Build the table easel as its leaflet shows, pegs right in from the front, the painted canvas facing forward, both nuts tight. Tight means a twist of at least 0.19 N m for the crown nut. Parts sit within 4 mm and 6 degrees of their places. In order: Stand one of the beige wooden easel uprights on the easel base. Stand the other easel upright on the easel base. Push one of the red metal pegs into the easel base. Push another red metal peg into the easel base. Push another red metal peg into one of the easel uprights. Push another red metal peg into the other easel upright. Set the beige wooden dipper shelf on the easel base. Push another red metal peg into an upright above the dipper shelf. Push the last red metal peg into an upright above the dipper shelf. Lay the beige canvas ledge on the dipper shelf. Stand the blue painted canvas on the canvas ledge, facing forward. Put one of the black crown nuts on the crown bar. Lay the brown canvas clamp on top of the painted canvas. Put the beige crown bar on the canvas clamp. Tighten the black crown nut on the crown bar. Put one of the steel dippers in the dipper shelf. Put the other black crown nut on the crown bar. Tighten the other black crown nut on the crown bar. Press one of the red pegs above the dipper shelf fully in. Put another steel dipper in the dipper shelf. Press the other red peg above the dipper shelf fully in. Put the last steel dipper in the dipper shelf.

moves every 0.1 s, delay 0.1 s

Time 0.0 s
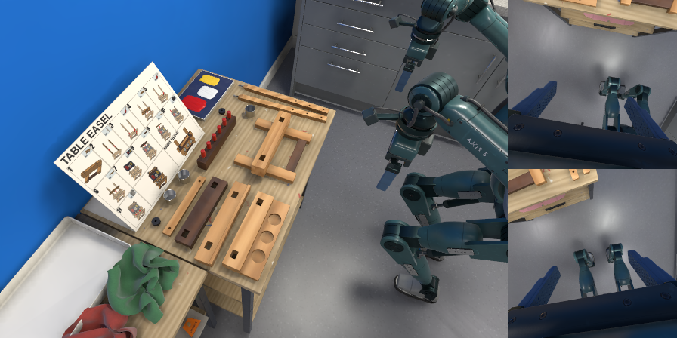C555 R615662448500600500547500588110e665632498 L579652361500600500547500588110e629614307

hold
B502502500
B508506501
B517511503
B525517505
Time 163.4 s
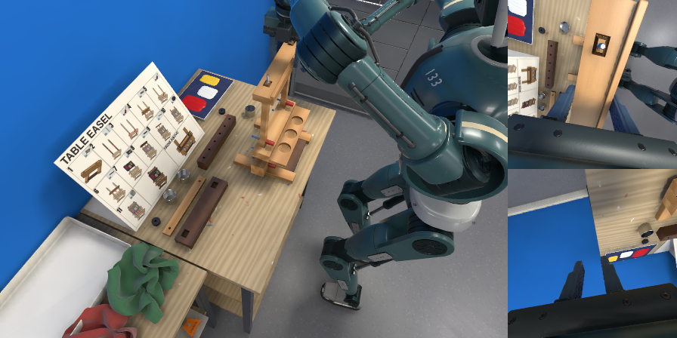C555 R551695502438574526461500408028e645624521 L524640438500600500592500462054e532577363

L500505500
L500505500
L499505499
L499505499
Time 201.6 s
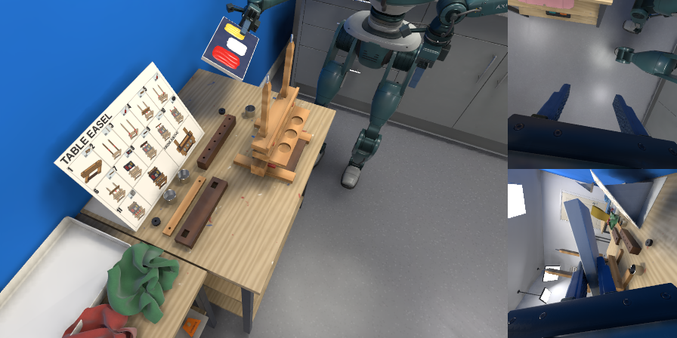C555 R494677523477498403453588510016e567677621 L626666453500600500550500587070e698589444

R517478493501494514500e499497502
R516485495501494514500e502501498
R516490495500494514500e504506495
R516493495499494513500
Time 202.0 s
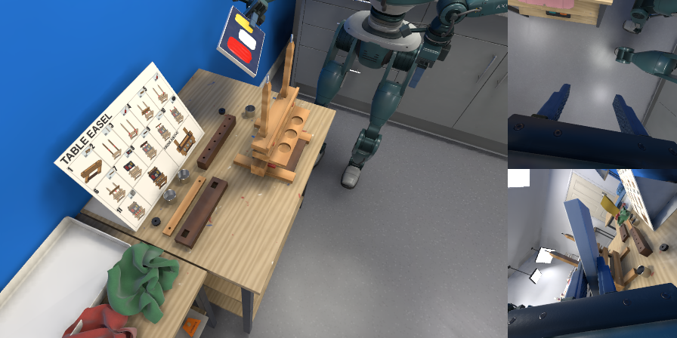C555 R503668520488497401433574506016e566675623 L626666453500600500550500587070e698589444

R516495495498494513500
R517495495498493514500
R516495495499493514500
R516495496499494514500
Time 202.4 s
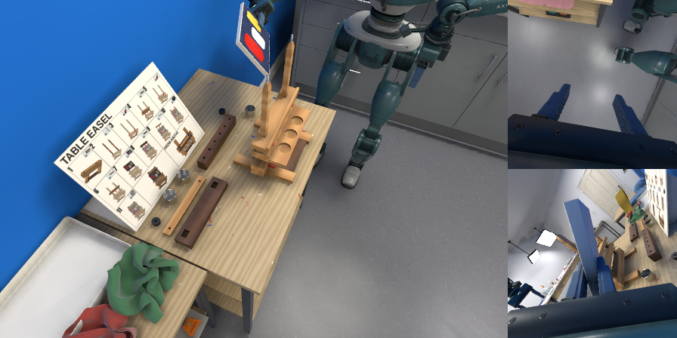C555 R509666518498494400420560498016e568678620 L626666453500600500550500587070e698590444

R516495496499494514500
R516496495499494513500
R516497495499494513500
R517496496498494513500
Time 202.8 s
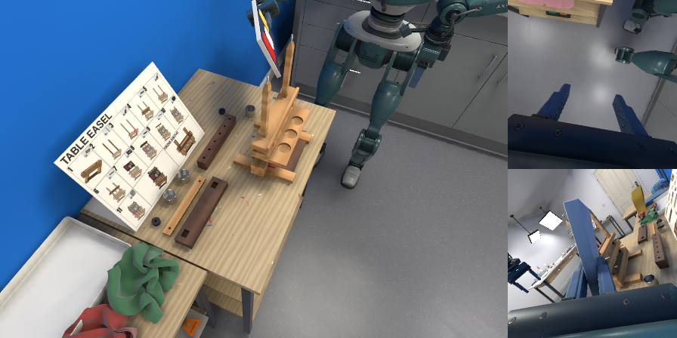C555 R516665516508494401410543490016e568680619 L626666453500600500550500587070e698590444

R517495496498494514500
R516495496499494514500e496499500
R516496496499494513500
R517497496499493513500
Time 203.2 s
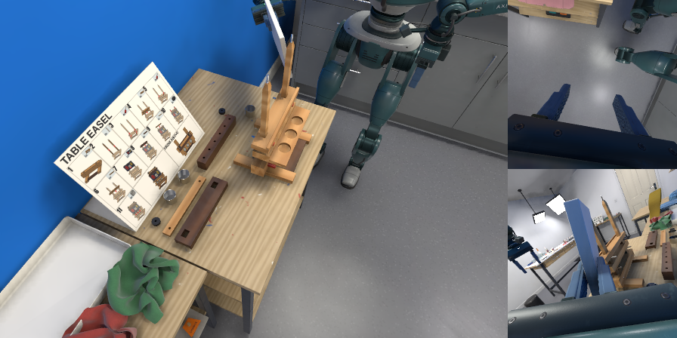C555 R524663514520496402404521480016e567680618 L626666453500600500550500587070e698589444

R516497495499494513500
R516497493499495513500
R516497487499497510500
R516498479499500507500
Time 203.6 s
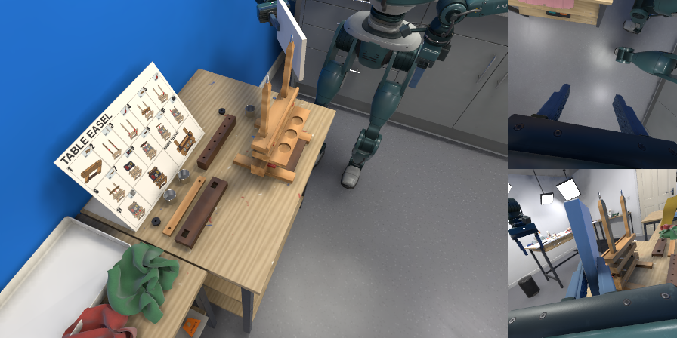C555 R530662511527499404404504473016e566680617 L626666453500600500550500587070e698589444

R516499470499504503500
R516500464499506501500
R516499461499507500500
R515499461500507500500
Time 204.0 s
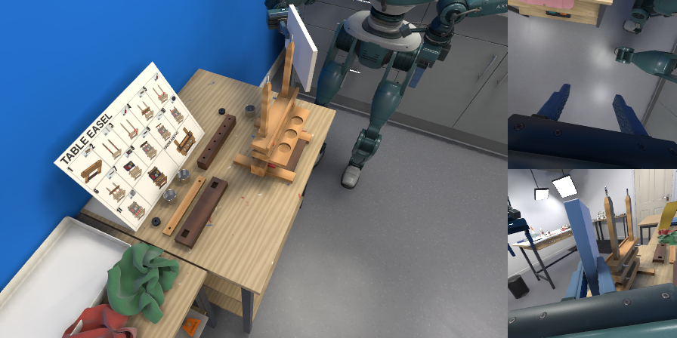C555 R538662495520500402402499480016e564685611 L626666453500600500550500587070e698589444

R515499462500507499500
R513500464499507499500
R509500467499508500500
R505500470499509500500
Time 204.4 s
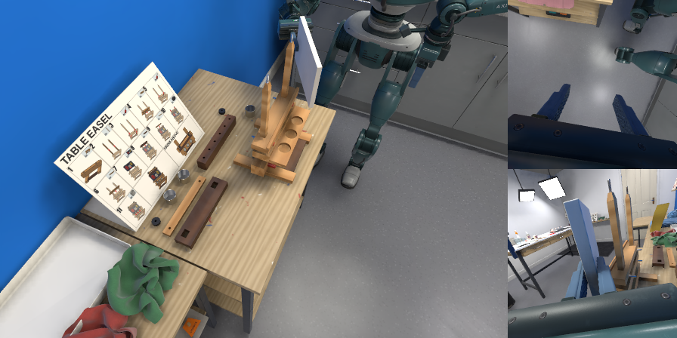C555 R544662480509500400400499491016e565691598 L626666453500600500550500587070e698589444

R501500475499510499500
R499500479500509499500
R498500485500506500500
R498499491499504500500
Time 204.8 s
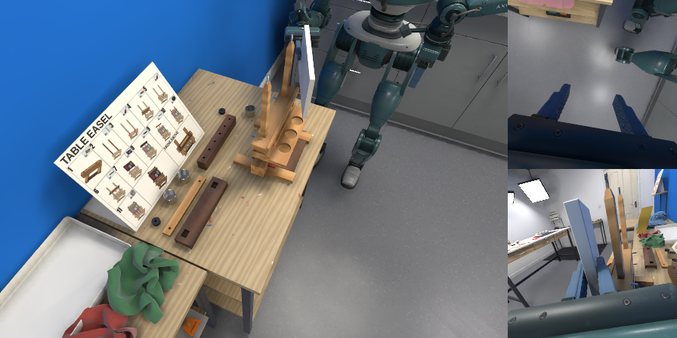C555 R544662471497500400400500503016e575696587 L626666453500600500550501587070e698589444

hold
hold
R500500500
hold
hold
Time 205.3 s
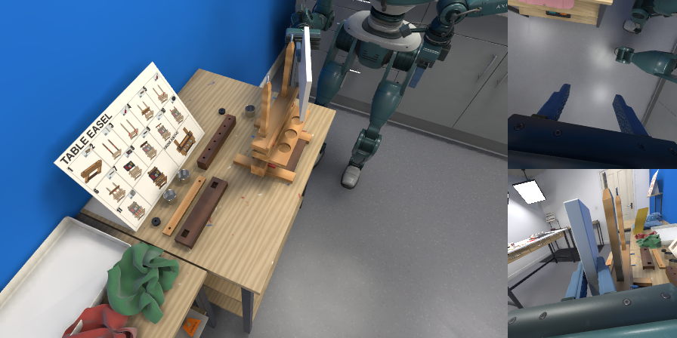C555 R543662470494500400400500506016e578696584 L626666453500600500550500587070e698589444

Re485499508
Re467496516
Re459494519
Re460492516
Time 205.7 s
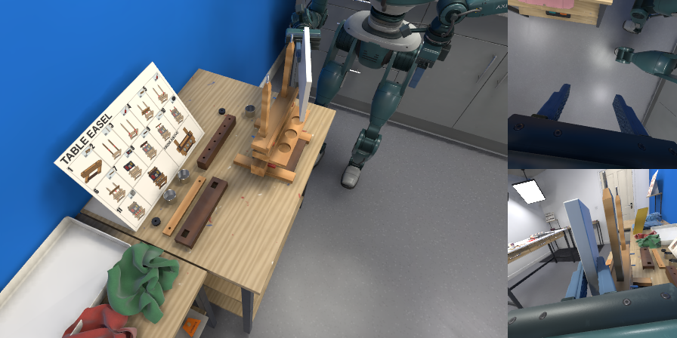C555 R543662470494500400400500506016e567695589 L626666453500600500550500587070e698590444

Re463490514
Re465489511
Re468488509
Re470488507
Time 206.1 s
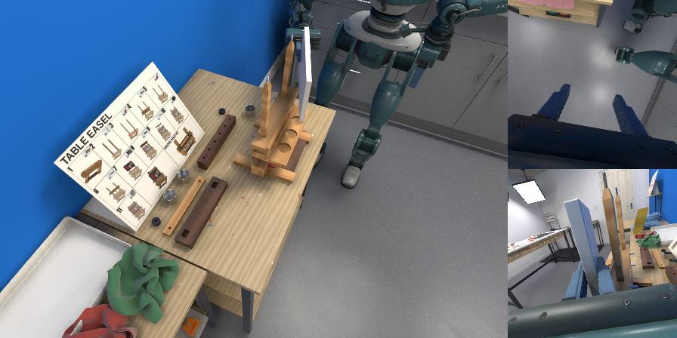C555 R543662470494500400400500506016e555692593 L626666453500600500550501587070e698589444

Re472488505
Re473488504
Re475487503
Re476486502
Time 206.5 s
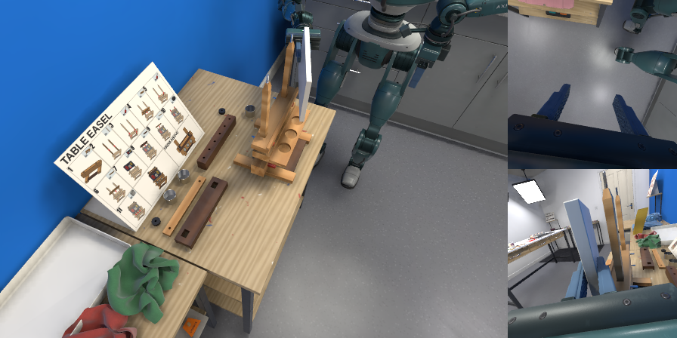C555 R543662470494500400400500506016e543687595 L626666453500600500550500587070e698590444

Re482489501
hold
hold
hold
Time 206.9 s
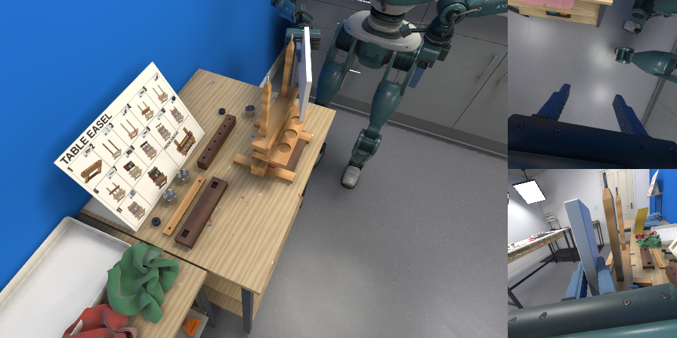C555 R543662470494500400400500506016e535682596 L626666453500600500550500587070e698590444

R500500498500502500500
R500500496500503500500
R499500492499505500500
R498501489499507501500
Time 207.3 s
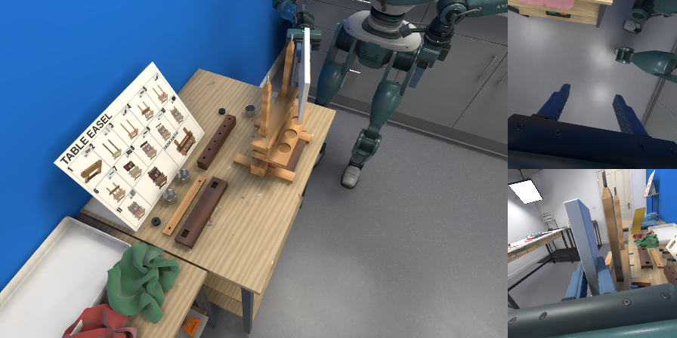C555 R543662468491501400400500509016e537684595 L626666453500600500550500587070e698590444

R497502487499509500500
R497502486499510500500
R497502486500510500500
R497501487500509500500
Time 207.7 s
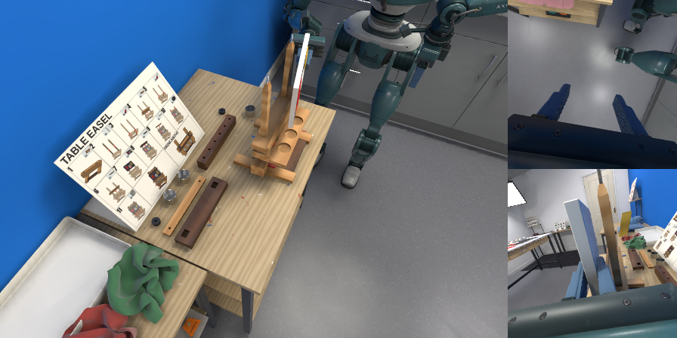C555 R542663462477500403403500523016e549692586 L626666453500600500550500587070e698589444

R496501489499508500500
R494501491499507501500
R493501493500506500500
R493500496500504500500
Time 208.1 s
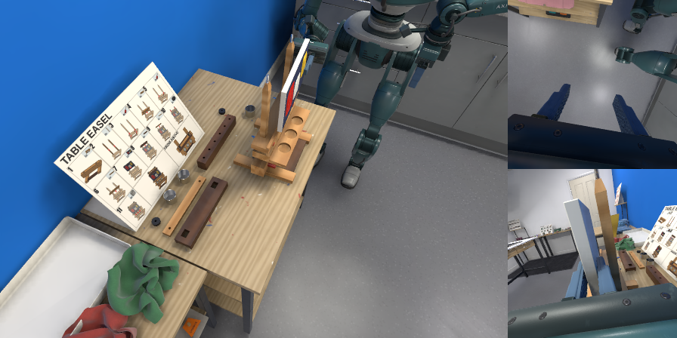C555 R539664457465500406406500535016e561697577 L626666453500600500550500587070e698589444

R494500498499503500500
R496500499
hold
R500499500500500501500
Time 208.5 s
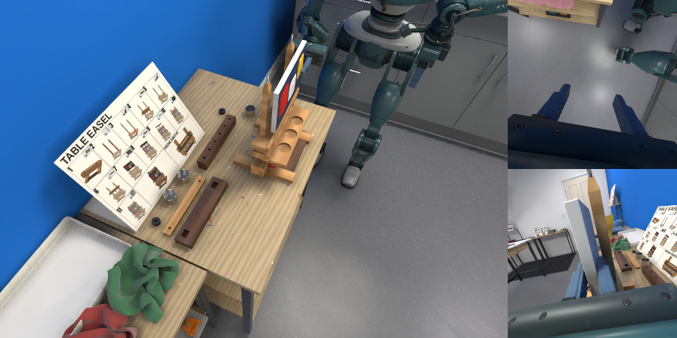C555 R538664457462500407407500538016e562697575 L626666453500600500550500587070e698589444

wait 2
R500500500
R499500500
R498501500
R497502500499501500500
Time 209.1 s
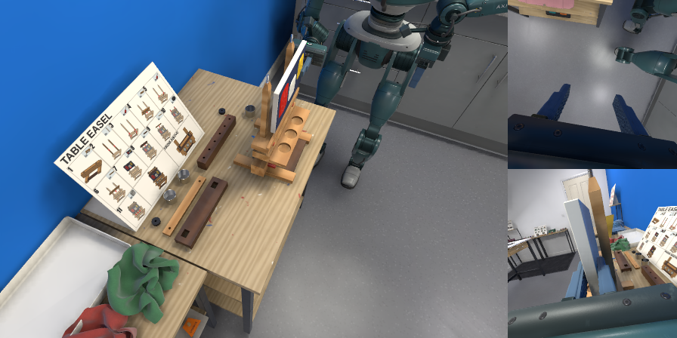C555 R537665457462500407407499538016e562697575 L626666453500600500550500587070e698590444

R496503500
R496503500
R496504500500500501500
R497504500
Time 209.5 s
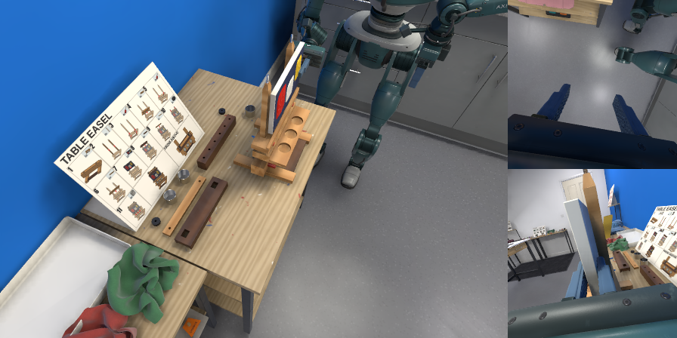C555 R536666457462500408408500538016e562697576 L626666453500600500550500587070e698590444

R499504500
R500504500
R501504500
R501504500
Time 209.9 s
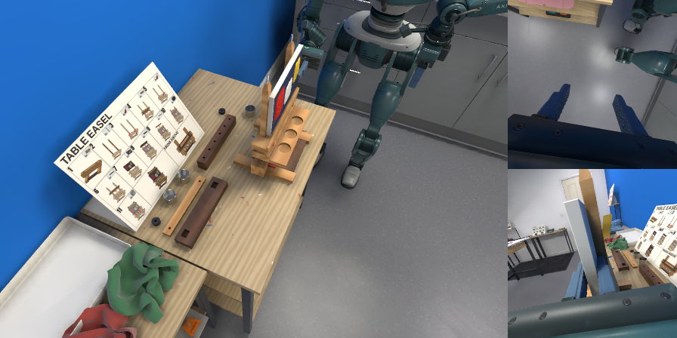C555 R535668457462500408408499538016e563697576 L626666453500600500550500587070e698590444

R500504500
R500504501
hold
R500500500500500500500
